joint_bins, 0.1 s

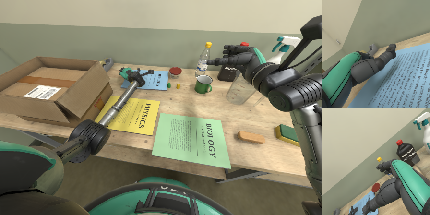R joints 18 36 -11 140 20 -59 106, 495 -117 287, 56 80 -22, 82 -56 4, 96, tips 15 -12 123, 21 106 124, 4 106 125, -13 107 122, -28 104 102. L joints 41 13 -22 65 -40 -65 74, 690 338 10, 38 37 -85, -56 -64 -53, 20, tips 93 -65 76, 21 -101 125, 4 -100 125, -12 -101 122, -29 -98 105. Torso joints 303. Camera 108 13 454, 63 11 -77, 16 -99 -1

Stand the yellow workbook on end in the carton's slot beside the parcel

128 128 128 128 128 128 128 255 128 128 128 128 128 128 128 128 128 128 128 128 128 128 128 129 129 127 128 137 139 119 52 128 128 128 128 128 128 128 128 128 128 128 128 128 128 128 128
